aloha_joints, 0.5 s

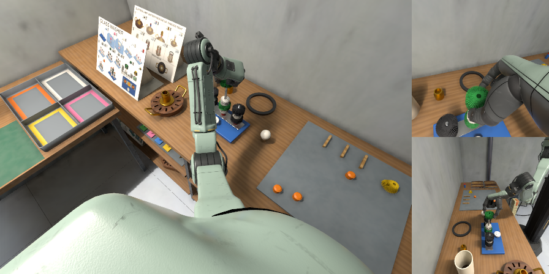R joints -47 40 95 -39 -106 77, 624 413 242, 28 31 -91, 74 -67 0, 33, tips 20 20 149, 20 90 150, 8 54 76, -14 51 68. Torso joints 658. Base. Camera 83 47 767, 42 38 -82, 67 -74 0
[-0.829, 0.699, 1.663, -0.673, -1.853, 1.349, 0.28, 0.020, 0.020, 0.149, 0.020, 0.090, 0.150, 0.008, 0.054, 0.076, -0.014, 0.051, 0.068, 0.658, 0.000, 0.000, 0.000]

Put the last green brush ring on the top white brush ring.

[-0.825, 0.663, 1.655, -0.662, -1.816, 1.378, 0.15, 0.021, 0.036, 0.146, 0.022, 0.075, 0.148, 0.008, 0.054, 0.076, -0.014, 0.051, 0.068, 0.658, 0.000, 0.000, 0.000]
